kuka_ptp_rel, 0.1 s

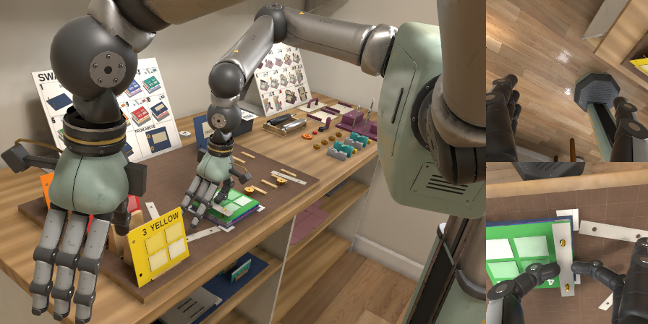R joints 94 27 -112 111 -71 -4 110, 449 -113 52, 0 -1 -100, 45 89 -1, 13, tips 0 -18 129, 23 93 137, 0 13 131, -23 94 137. L joints -25 140 13 107 -54 36 -134, 494 404 269, 0 0 -100, 0 -100 0, 126, tips 0 76 145, 23 -74 147, 0 -74 147, -23 -74 147. Torso joints 734. Base. Camera 307 786 610, 9 -90 -43, -98 -16 14

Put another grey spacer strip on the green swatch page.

R: PTP_REL {A1 -0.38, A2 -0.08, A3 -0.17, A4 -0.34, A5 0.24, A6 -0.32, A7 -0.26}
R: GRIP(0.0)
